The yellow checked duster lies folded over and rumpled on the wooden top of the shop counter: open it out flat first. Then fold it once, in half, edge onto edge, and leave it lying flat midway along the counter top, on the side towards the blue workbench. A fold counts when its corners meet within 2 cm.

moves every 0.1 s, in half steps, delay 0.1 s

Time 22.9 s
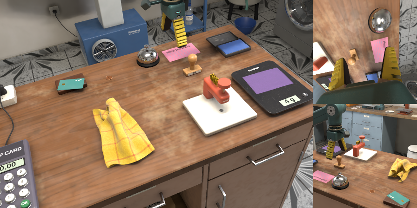C543 R505641472500600500460500592092e571606500

hold
R486500495
R465500484500498500500
R436496471500494500500
R414496462500492500500
R398496457500492502500
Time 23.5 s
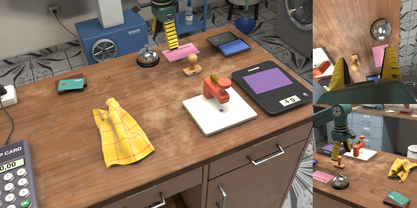C543 R495641468501600500457500590092e564605495

R393496454500494502500
R395494453498494502500
R396494455498492502500
R400496457498492502500e413440454
R404496459498492504500e422438458
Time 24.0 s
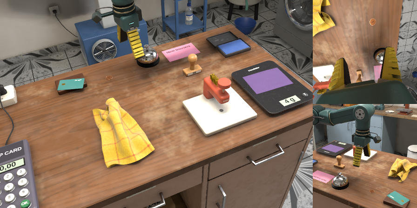C543 R465640455502600500451501587092e534591479

R418496464500494504500
R439498473500496502500
R459496482
R480502493498498504500
hold
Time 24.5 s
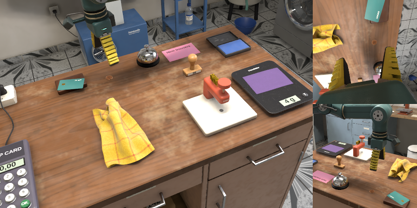C543 R451639449501600500448500585092e522579473

hold
hold
R500500498
hold
B500505500
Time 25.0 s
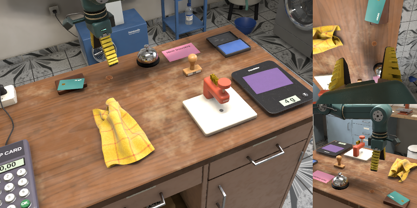C543 R450639449500600500447500585092e522580473

B500516500
B500530500
B500543500
R502500498 B500553500
Re498512498 B501559499
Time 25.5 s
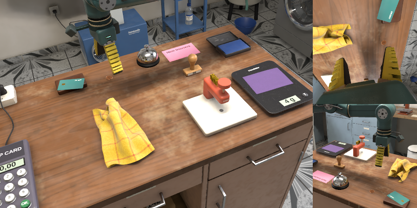C543 R456639436500600500447500585092e526580462

B501562499
B500562500
B500559500
B500553500
B500543499
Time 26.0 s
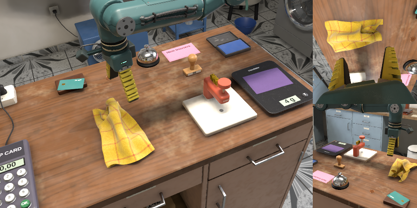C543 R469639406500600500448500585092e539580432

B500531500
B500518500
hold
hold
hold
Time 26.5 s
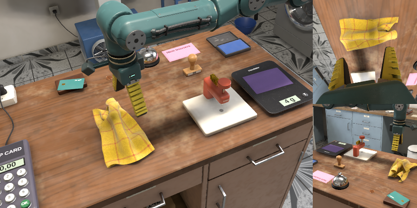C543 R473639396500600500448500585092e545580419

hold
hold
hold
R500504500
R500514500e500514500
R500532500e500530500
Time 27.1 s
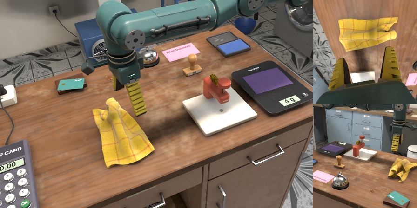C543 R473640396500600500448500585092e545581419

R500546500e500542500
R500548500e500544500
R500544500e500542500
R500534500e500538500
R500518500e500526500
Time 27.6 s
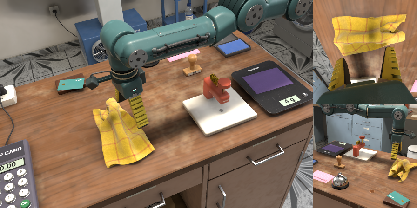C543 R473652396500600500448500585092e545593419

hold
hold
hold
hold
R500522496500496500500
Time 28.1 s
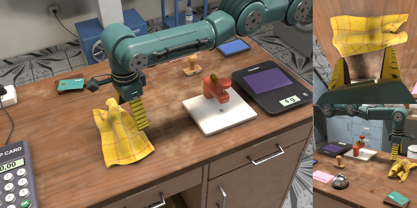C543 R473653396500600500448500585092e545594419

R498542492500492500500
R500552492
R498548494500494500500
R498546498
R498536498
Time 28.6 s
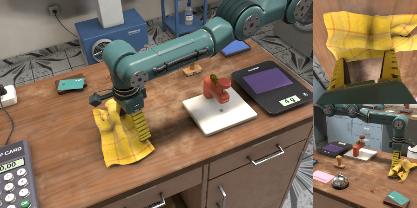C543 R473665394500600500443500582092e543596418

R500520500
hold
R500504500
hold
hold
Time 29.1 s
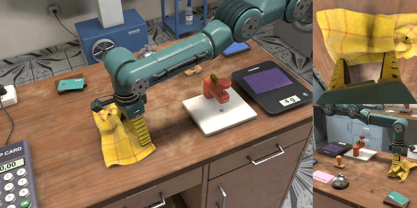C543 R473667394500600500443500582092e543597417

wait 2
R500504500
hold
R500504500
R500504500
R500504500
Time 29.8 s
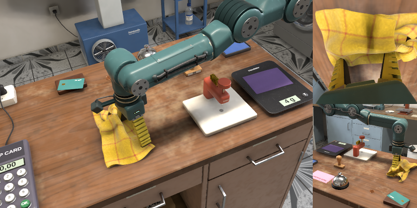C543 R473668394500600500443500582092e543597417

hold
R500502500
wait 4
R500504500
R500506500
R500506500
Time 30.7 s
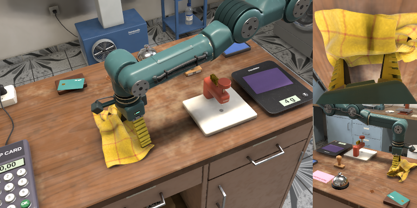C543 R473669394500600500443500582092e543597417

hold
R502508502
hold
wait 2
R506508498500490498500
R508508494500480498500
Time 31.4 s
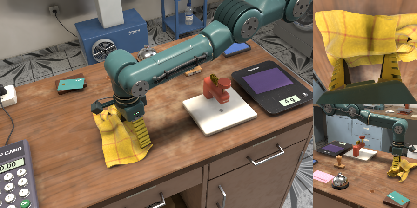C543 R473669394500600500441500581092e543597417

R509508487500470500500
R511510485500466500500
R511510485500464498500
R511510487500464498500
R513510487500464498500
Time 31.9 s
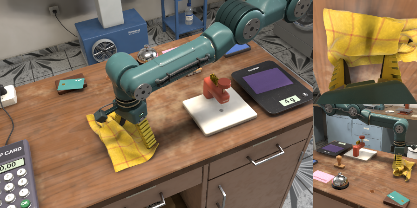C543 R474669390499600500420500560092e544597416

R513510487500464498500
R513510485502462498500
R513512485502462498500
R513510485500464498500
R513510487500464498500
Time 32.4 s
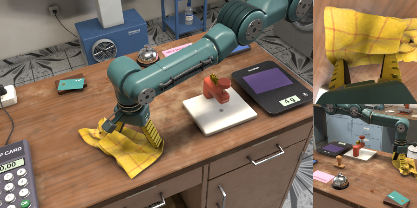C543 R476669386500600500405500531092e544597413

R515512487500464498500
R513512485500462498500
R515512485500462498500
R515512485502464498500
R517512485502464498500
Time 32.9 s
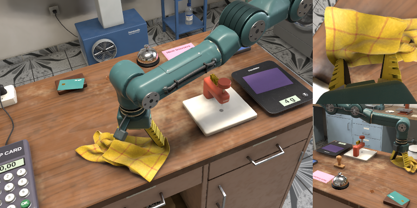C543 R477669383500600500400500502092e545597412

R521512479500462498500
R530512464500462498500
R539512448500464498500
R545512436500464498500
R545512436500466498500
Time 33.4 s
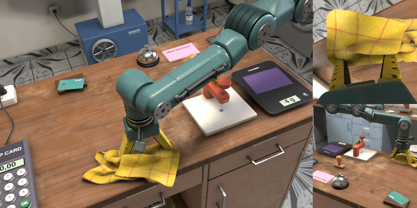C543 R484669371500600500406500466092e549596406

R539512446500470498500
R532512460500478498500
R521512479500488498500
hold
hold
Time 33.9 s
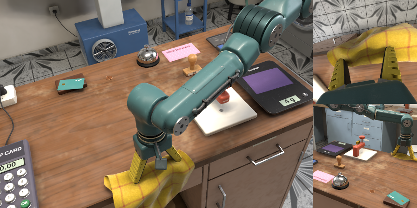C543 R489669362500600500413500451092e551594401

hold
hold
R506512506
R497510522
R484510545502502500500
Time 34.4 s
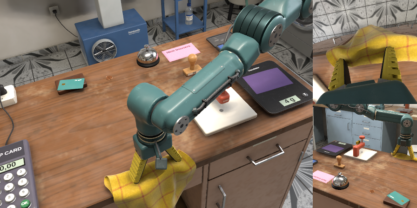C543 R489669363500600499413500451092e551595402

R472512572502504500500
R464512584502504498500
R461512590502504498500
R461512592502504500500
R463512592502504500500
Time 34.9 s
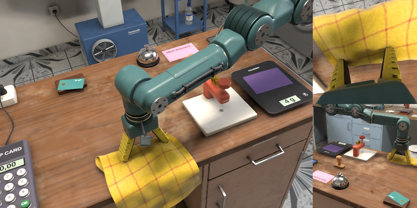C543 R480669380500600499411500454092e548598410

R463512592502506498500
R461512590
R461512592502504500500
R463512590502506500500
R464512586
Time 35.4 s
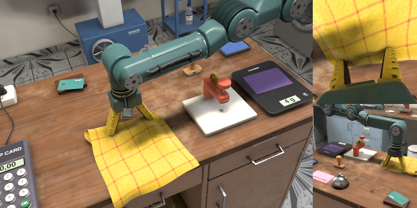C543 R469669403500600499410500457092e541599421

R472510570502504498500
R483510551
R493510528
hold
hold
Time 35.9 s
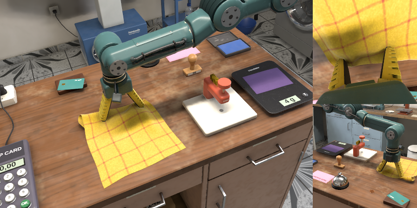C543 R463669416500600499409500459092e535594427

hold
R506484506e508524504
R508462502502506498500
R507454490502530500500
R509462474502558500500
R516480465500580500500
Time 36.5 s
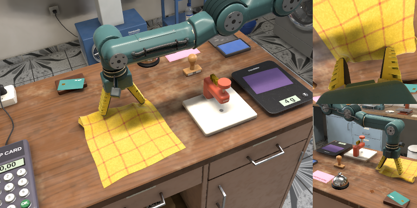C543 R464662414500600501403500474092e537598426

R518492461500596500500
R520498459502602500500
R518496457502604500500e513496479
R520498457500604500500
R520500459500604500500
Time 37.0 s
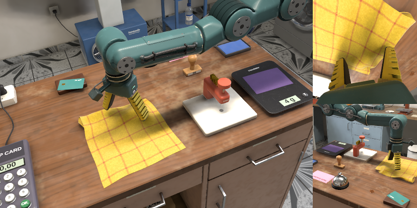C543 R468660404500600501414500552092e540599422

R520500457500604500500
R518498457500604502500
R518498457500604502500
R520498457500604500500
R520498457500604500500
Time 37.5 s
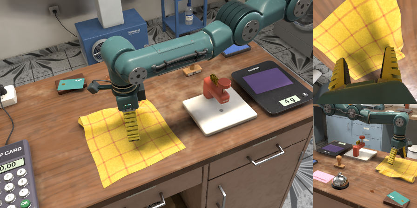C543 R473659393500600501494499600092e544599417

R518498457500604502500
R518500457500602502500
R518498459500598500500
R514498467500580500500
R509498478500556500500
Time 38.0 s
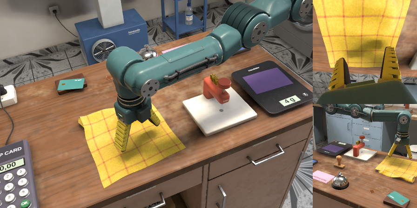C543 R479659380501600501583499556092e546597410

R505500488500530500500
hold
hold
hold
hold
hold
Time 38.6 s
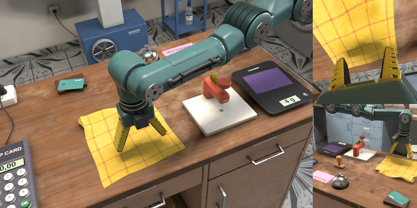C543 R479659378501600501592499540092e547596409

R500500502
hold
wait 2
R498516494498492502500
R495530490498484502500
R498538492498486500500
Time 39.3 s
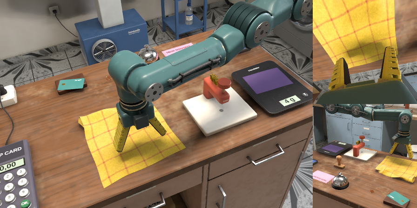C543 R479661378500600501590500543092e546596409

R496536492498492500500
R498536498500496500500e498498494
R498526498500498502500e500502496
R500516500
hold
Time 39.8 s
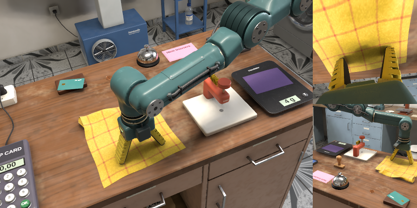C543 R479669377500600500587500549092e545595408

hold
hold
R500504500
hold
R500506500
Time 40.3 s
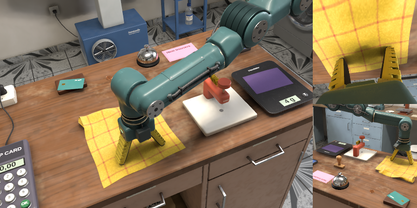C543 R479669377500600500587500549092e545595408

hold
hold
hold
R502506502500482500500e506516504
R502506502500462500500e508524506
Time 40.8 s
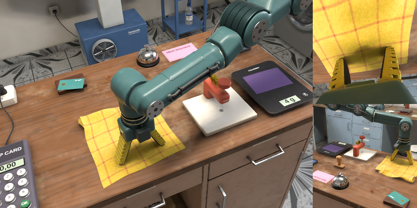C543 R478669377500600500587500550092e545595408

R502506504500448500500
R502506504500442500500
R502506506500438500500
R502506506500436500500
R502506504500436500500
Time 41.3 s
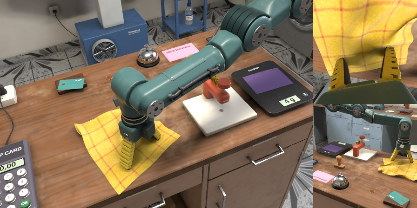C543 R479669377500600500557500582092e546598409

R502506504500436500500
R502506504500436500500
R502506504500438500500
R502506502500438500500
R502506500500436500500
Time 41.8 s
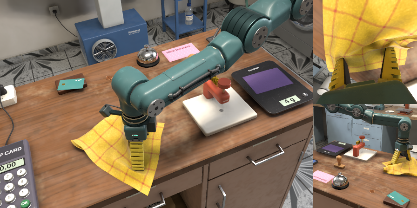C543 R479669378500600500497500600092e546600409

R504506500500436500500
R506506498500436500500
R508506496500436498500
R508506492500436498500
R509506487500436500500
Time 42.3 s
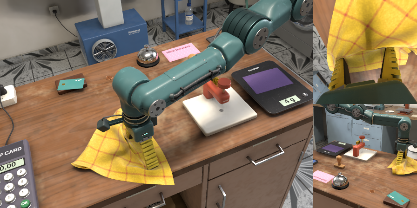C543 R479669377500600500442500582092e546599408

R513506485500438500500
R515506485500438500500
R515506485500436500500
R517506483502436500500
R517506481502436500500
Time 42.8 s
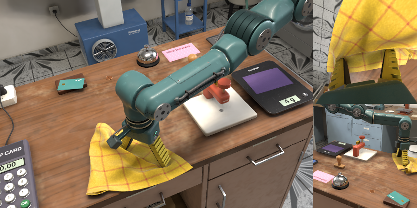C543 R482669372500600499407500537092e548600407

R519506477500436500500
R521506475500436500500
R525506473502438500500
R525506473502440500500
R521506477500448500500
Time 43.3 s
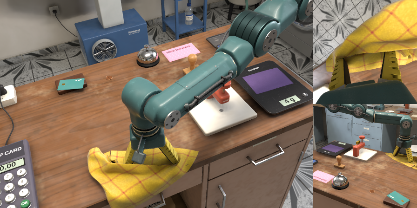C543 R487669366500600500402500480092e551599403

R517506481500460500500
R511506489500478500500
hold
hold
hold
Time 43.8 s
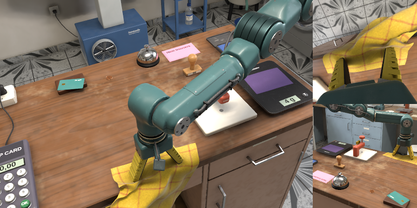C543 R489669362500600500410500457092e552599402

hold
R493506524e503528516
R483506549e498544532
R470506574e492544542
R464506584
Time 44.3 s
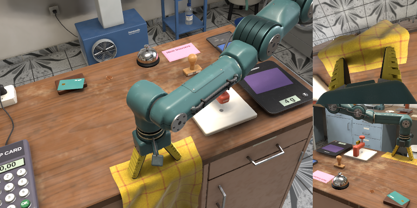C543 R487669368500600500410500457092e551605407

R463508592
R463508594500502500500
R461508594
R463508594
R463508592
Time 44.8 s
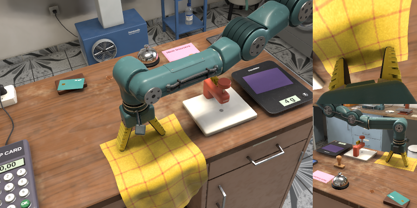C543 R478669389500600499409500458092e547609417

R463508592502502500500
R461508594
R463508594
R465508594
R467508588500502500500
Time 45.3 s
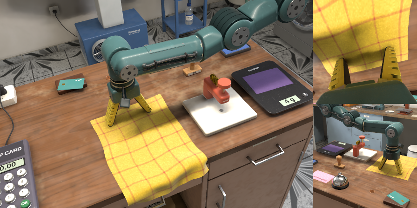C543 R466669415500600500409500459092e539606429

R474508571
R483508553
R491508528
hold
hold
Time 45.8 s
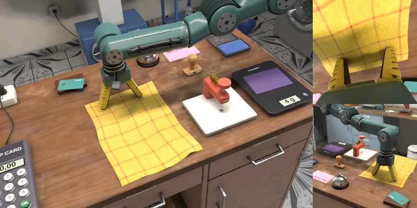C543 R460669429500600500408500460092e535601434

hold
R502486502500514500500
R502466504500532500490
R500460502500552500492
R498470502500568500480
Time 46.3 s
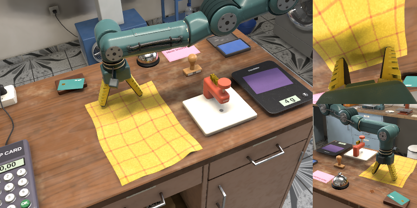C543 R461665429500600500403500475087e535602434

R500482502502580498500
R500488502500586498475
R498490502500590500500
R500492504500592500485
R498492502500590500500
